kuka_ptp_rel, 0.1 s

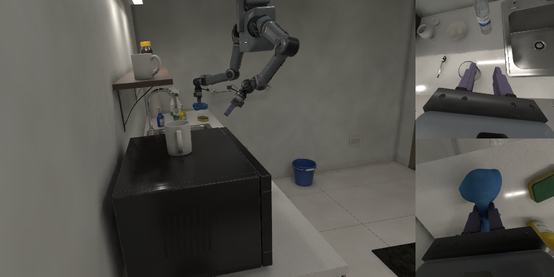R joints 8 7 43 75 -6 -85 -39, 375 -546 1016, 1 1 -100, -2 100 1, 20. L joints -22 71 -52 123 43 -42 -148, 315 376 1120, 70 15 -70, -11 -94 -31, 40. Torso joints 771. Base. Camera 666 2055 1509, -12 -95 -30, -99 15 -8

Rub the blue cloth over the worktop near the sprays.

R: PTP_REL {A1 1.34, A2 1.73, A3 0.09, A4 -4.59, A5 -0.12, A6 2.43, A7 -0.35}
R: GRIP(11.8)
L: PTP_REL {A1 -0.05, A2 0.10, A3 -0.01, A4 0.01, A5 0.02, A6 0.03, A7 0.06}
